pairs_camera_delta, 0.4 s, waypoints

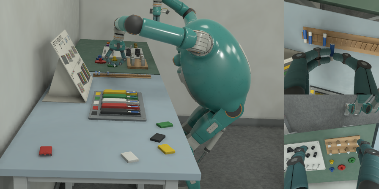R 88 -431 2495, -6 95 29, -2 29 -96, 126, tips 0 -75 146, 12 74 147, -12 74 147. L -157 -163 2123, -17 95 25, 96 11 25, 4, tips 0 11 130, 12 -9 131, -12 -10 131. Base. Camera 537, 6 -96 -29

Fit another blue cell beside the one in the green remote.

R: position x=+0 y=+0 z=+0 | L: position x=+37 y=+25 z=-125 rotation rx=-2.0 ry=-22.2 rz=-10.7 grip=-4 thumb thumb_x=+0 thumb_y=-5 thumb_z=-3 index index_x=+0 index_y=+4 index_z=-2 middle middle_x=+0 middle_y=+4 middle_z=-2 | base forward=+0 left=+0 turn_left=+0.0
